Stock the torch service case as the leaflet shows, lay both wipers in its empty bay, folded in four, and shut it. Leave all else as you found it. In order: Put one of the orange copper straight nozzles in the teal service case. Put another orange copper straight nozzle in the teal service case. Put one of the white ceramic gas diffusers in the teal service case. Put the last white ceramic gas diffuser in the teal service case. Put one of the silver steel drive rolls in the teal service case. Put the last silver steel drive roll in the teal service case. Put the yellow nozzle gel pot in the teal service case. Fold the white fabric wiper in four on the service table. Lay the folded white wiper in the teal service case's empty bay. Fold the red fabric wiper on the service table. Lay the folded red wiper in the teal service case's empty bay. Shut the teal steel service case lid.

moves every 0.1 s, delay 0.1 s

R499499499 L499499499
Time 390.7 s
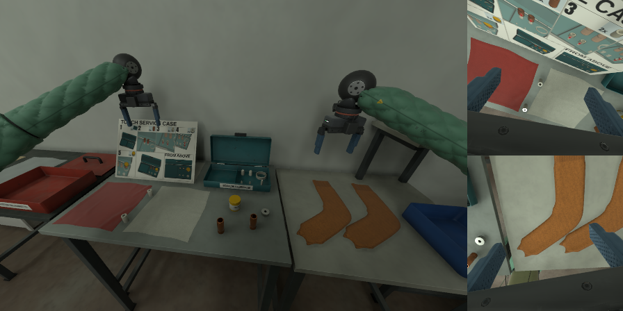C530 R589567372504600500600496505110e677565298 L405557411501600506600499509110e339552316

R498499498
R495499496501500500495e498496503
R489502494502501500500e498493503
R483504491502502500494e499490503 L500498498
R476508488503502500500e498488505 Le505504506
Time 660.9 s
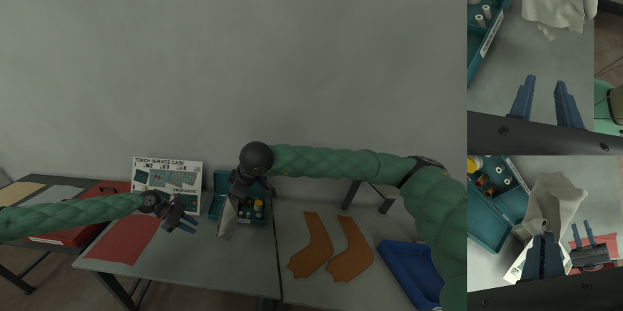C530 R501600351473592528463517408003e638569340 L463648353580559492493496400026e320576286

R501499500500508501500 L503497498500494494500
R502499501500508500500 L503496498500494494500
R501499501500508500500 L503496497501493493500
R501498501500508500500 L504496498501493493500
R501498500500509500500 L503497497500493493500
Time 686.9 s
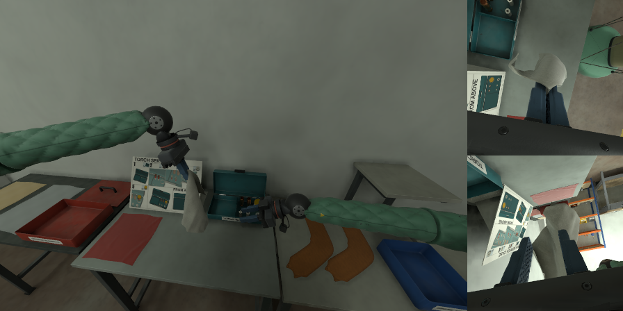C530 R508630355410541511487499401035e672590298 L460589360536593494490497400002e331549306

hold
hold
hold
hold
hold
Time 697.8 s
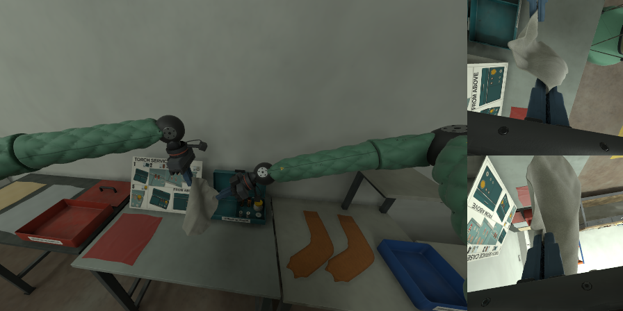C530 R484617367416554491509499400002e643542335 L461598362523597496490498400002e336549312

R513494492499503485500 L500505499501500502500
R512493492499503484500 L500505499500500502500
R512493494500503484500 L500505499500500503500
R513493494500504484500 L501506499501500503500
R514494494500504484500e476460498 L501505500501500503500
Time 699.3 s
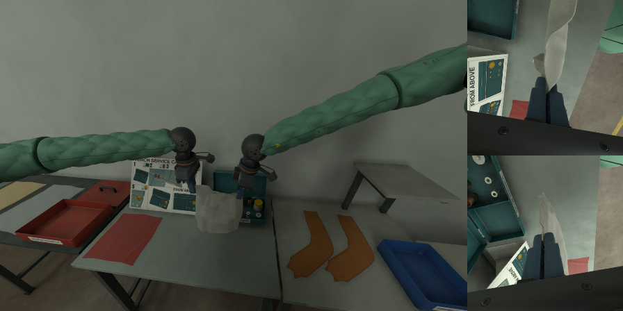C530 R506607358478598498490496401002e624493329 L461608363510599498491499400002e341550318

R503498497500501497500
hold
hold
L501499499
hold
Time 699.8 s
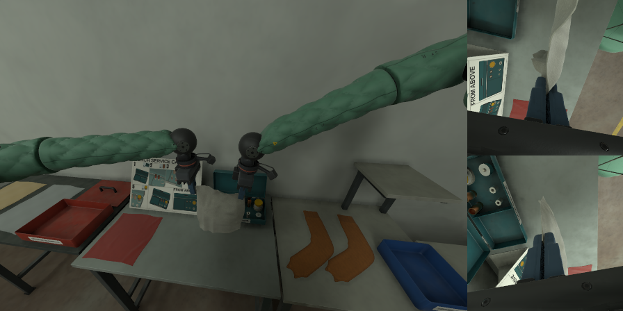C530 R508607357485599498487496401002e622490329 L461609363509600499491499400002e342550318

hold
hold
hold
L502498498
hold
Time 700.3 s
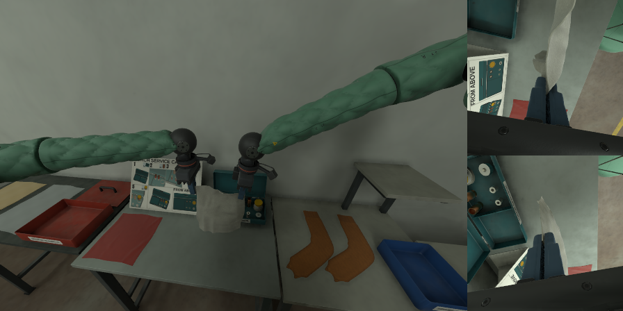C530 R508607357485599498487496401002e622490329 L461609363509600499491499400002e342550318

hold
hold
hold
hold
hold
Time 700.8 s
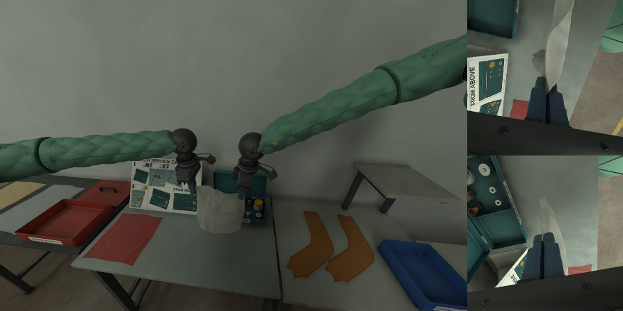C530 R508607357485599498487496401002e622490329 L461609363509600499491499400002e342550318

hold
hold
hold
hold
hold
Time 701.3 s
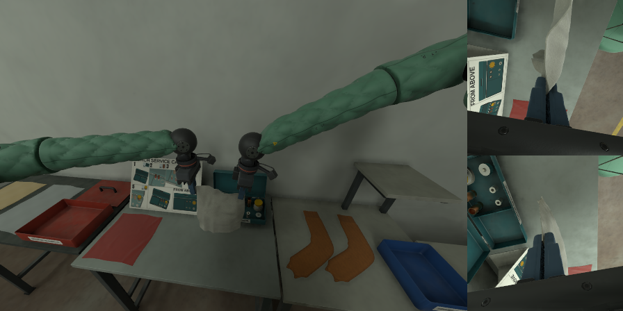C530 R508607357485599498487496401002e622490329 L461609363509600499491499400002e342550318

hold
hold
hold
hold
R502499500 L500499501
R502500502 L499500503500500501500e504499504
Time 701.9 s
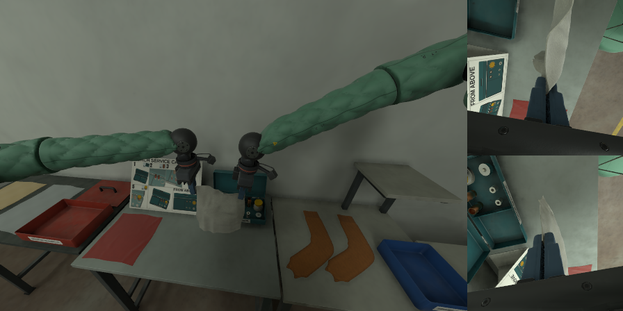C530 R508607357485599498487496401002e622490329 L461609363509600499491499400002e342550318

R502502505 L499501506
R501503508 L500502509500500502500
R501505512e505524511 L499505512500500502500
R502506515500500501500e510533513 L499506515500501503500
R503509517 L498508518500501503500
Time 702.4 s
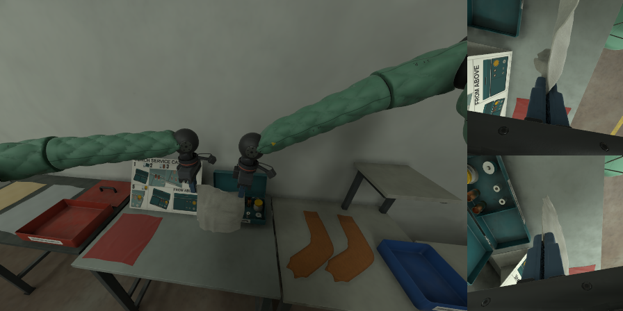C530 R508609362485599498488496401002e623493331 L460611368507600498491499400002e344550320

R503509519501500502500 L498508519501500503500
R503511516 L497510516501500503500
R502511513 L498510512501500503500
R501512508500500501500 L499512507
R501514503 L499514502500500501500e507506506
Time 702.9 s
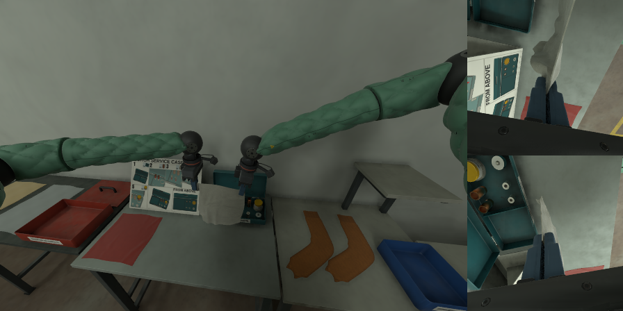C530 R509615371483599498488496401002e625502334 L459617377501600499491499400002e347551323

R501516497e495513510 L499515497
R501516492 L500515493
R500514488502500500500e499517510 L500515488502500500500
R500517485e504529509 L499517484502500500500
R499515484502500500500 L498515484502500500500
